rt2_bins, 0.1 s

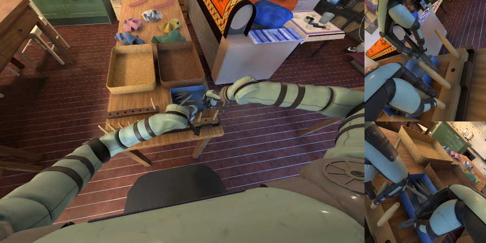R 435 -191 125, -5 11 -99, 90 44 0, 4, tips 12 31 104, 21 46 105, 5 48 105. L 401 -118 86, 3 -9 -100, -80 59 -8, 2, tips 11 -30 104, 20 -41 105, 1 -49 106. Base. Camera 134 -14 594, 45 -9 -89, -16 -99 2

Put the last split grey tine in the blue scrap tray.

0 139 132 127 140 133 126 255 128 128 128 128 128 128 128 128 128 129 128 138 129 129 129 243 128 129 128 128 126 128 128 127 128 128 128 128
